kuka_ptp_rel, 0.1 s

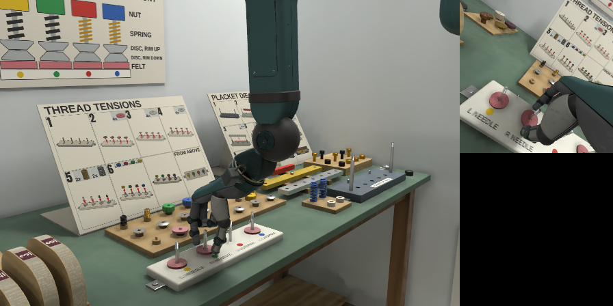R joints -14 78 105 -43 15, 522 139 35, 1 16 -99, 100 4 2, 21, tips 14 22 124, 15 71 125, 6 44 67. Torso joints 877. Camera -17 574 341, 72 -66 -20, -68 -74 0

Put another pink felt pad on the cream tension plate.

PTP_REL {A1 0.19, A2 -1.97, A3 1.01, A4 0.96, A5 0.05}
GRIP(27.5)
SET_middle({middle_x 0.0, middle_y 0.0, middle_z 2.5})
